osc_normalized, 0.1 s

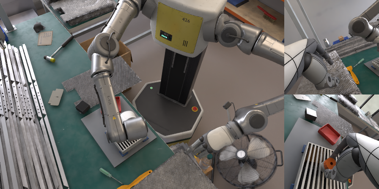R 590 16 75, -1 1 -100, -67 -75 0, 16, tips 15 29 134, 17 73 135, 7 49 68, -11 46 60. L 589 307 218, 33 -41 -85, -82 32 -47, 23, tips 14 -23 134, 16 -78 135, 7 -47 80, -11 -43 72. Base. Camera 977 303 1026, -51 -28 -82, -51 86 2

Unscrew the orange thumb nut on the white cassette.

[0.000, 0.000, 0.000, -0.001, 0.004, 0.331, 0.98, 0.000, 0.000, 0.000, 0.000, 0.000, 0.000, 0.000, 0.000, 0.000, 0.000, 0.000, 0.000, -0.002, 0.000, 0.001, 0.000, 0.000, 0.000, 0.55, 0.000, 0.000, 0.000, 0.000, 0.000, 0.000, 0.000, 0.000, 0.000, 0.000, 0.000, 0.000, 0.000, 0.000, 0.000]
